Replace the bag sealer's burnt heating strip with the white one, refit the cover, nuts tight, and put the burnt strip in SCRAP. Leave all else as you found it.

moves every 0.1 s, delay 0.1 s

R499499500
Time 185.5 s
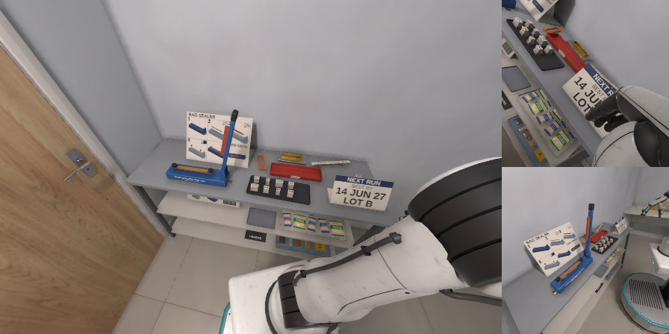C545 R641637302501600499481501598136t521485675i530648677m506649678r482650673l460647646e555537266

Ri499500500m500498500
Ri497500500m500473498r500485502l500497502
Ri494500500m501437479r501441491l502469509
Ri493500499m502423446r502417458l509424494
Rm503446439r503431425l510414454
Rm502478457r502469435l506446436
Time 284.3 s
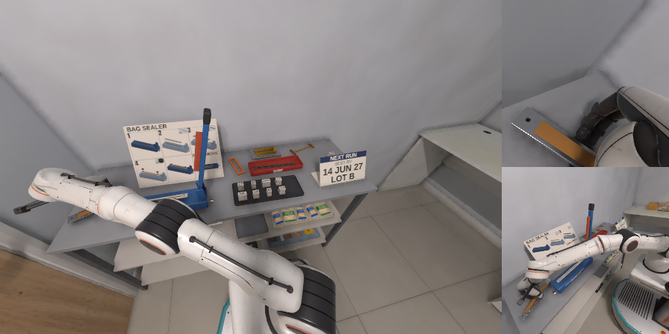C545 R334660354501600499445501583050t521531677i534602678m509602678r486557594l469555584e454590293

Rt500504500i500496500m500497500
Rt500510500i500491500m500491500
Rt500512500i500488500m500488500
Rt501505499i499497499m500497499r500500499
Rt501511497i499495498m500496498r500500496l501501497
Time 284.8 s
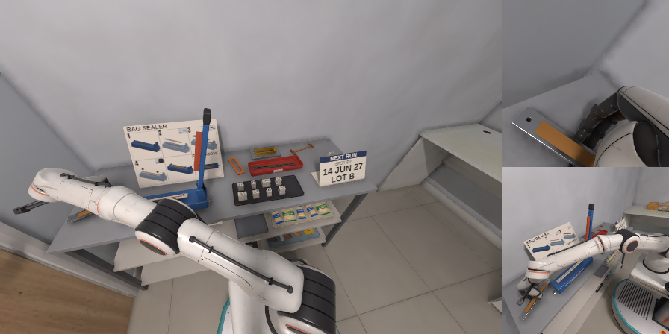C545 R334660354501600499445501583034t521539677i534594678m509594678r486557594l469555584e454590293

Rt502519494i498492497m500493496l501501496
Rt502519495i499490498m499491497r500500496
Rt501517496r500500496l501501496
Rr500500496
Rr500501496l501501497
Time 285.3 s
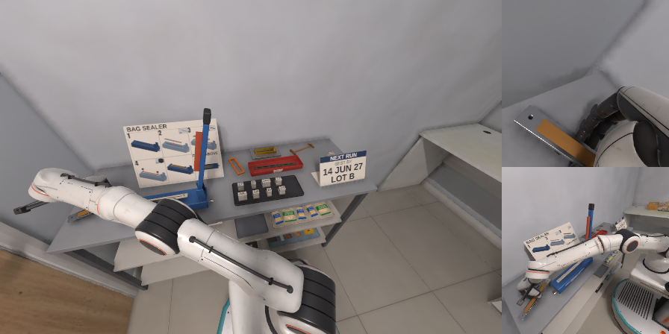C545 R334660354501600499445501583031t521542676i534594678m509594677r486557588l470557580e454590293

Rr499501496l500501497
R502496499
R502486499r499501496l500501497
R504473500
R515466503501503500500r500501497l500501497
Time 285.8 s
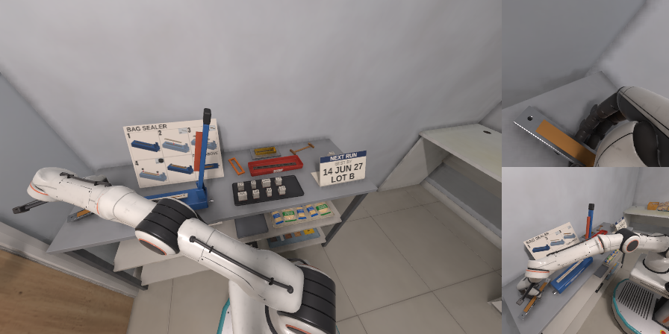C545 R334658354501600499445501583031t521541676i534593678m508594677r486558583l469558575e454589293

R528465508500507500500
R539470511500508500500r500502498
R545477513500508500500
R549481510500508499500
R550481506500508499500
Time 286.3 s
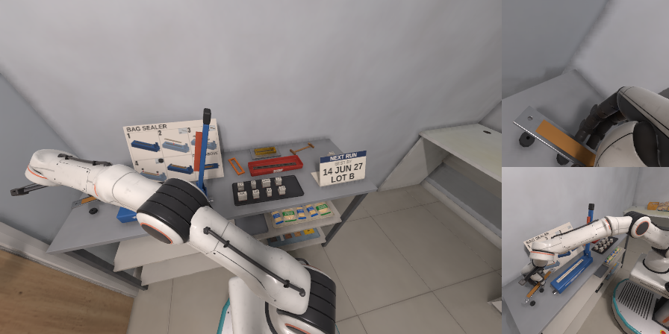C545 R350643358500600500454500589031t521541676i534593678m508594677r486560579l469559572e465569292

R550484500500508499500
R550486497500508498500
R552490494500509498500
R552493491500509498500
R551498490499508498500
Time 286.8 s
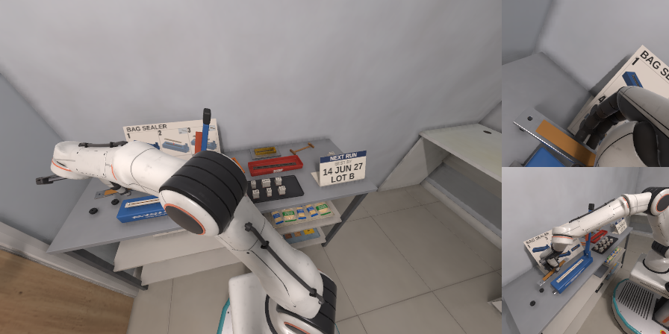C545 R377635358499600500469500595031t521541676i534593678m508594677r486560579l469559572e485550286

R548502491499507498500
R534508493500505498500
R518512495500504498500
R507510498
hold
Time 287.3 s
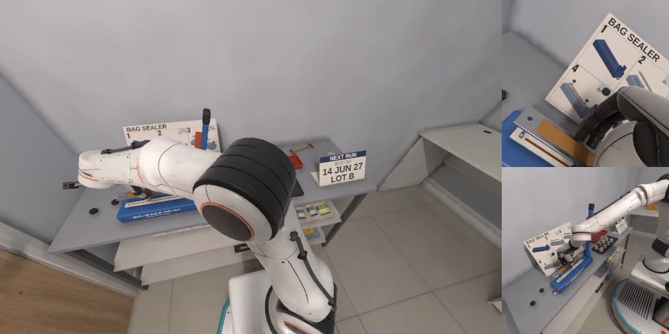C545 R397638354500600500480500598031t521541676i534593678m508594677r486560579l469559572e498542280

hold
hold
R501504498
R502508497500499500500
R502510497
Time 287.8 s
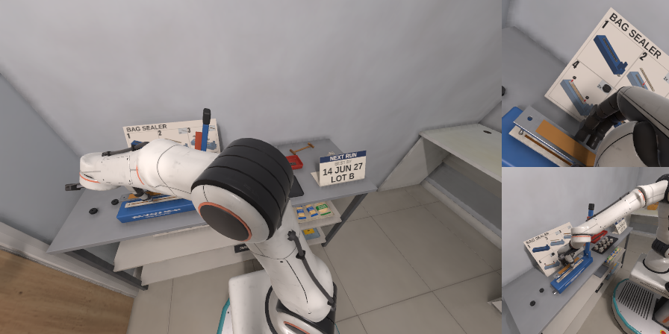C545 R397639354501600500481500598031t521541676i534593678m508594677r486560579l469559572e497542280

R502508498
R502506498
R502504499
hold
hold
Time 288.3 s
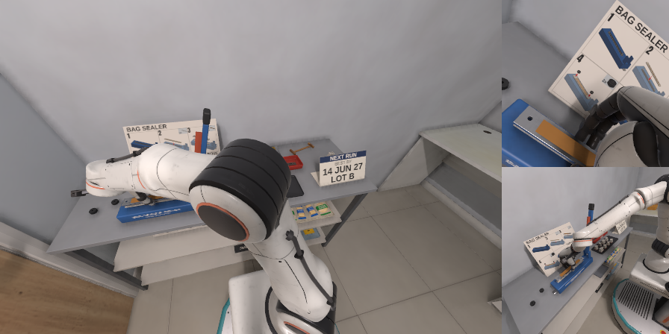C545 R398644353501600500480500598031t521541676i534593678m508594677r486560579l469559572e496542281

hold
R500497500500500501500
hold
hold
R501498499
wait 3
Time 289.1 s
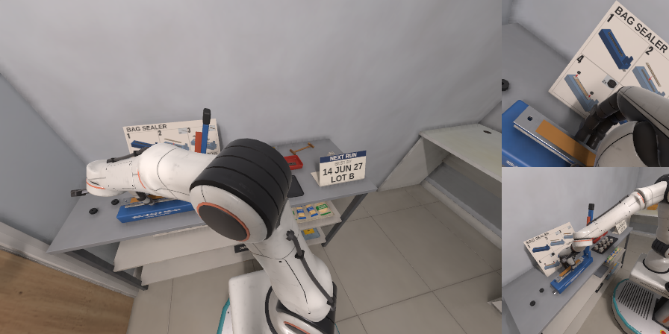C545 R398644353500600500480500598031t521541676i534593678m508594677r486560579l469559572e497542280

R501500500t501517495m500493497r499501500
R501505500e500506500
R501508500e500511500
R502506500e500509500
hold
R501499499
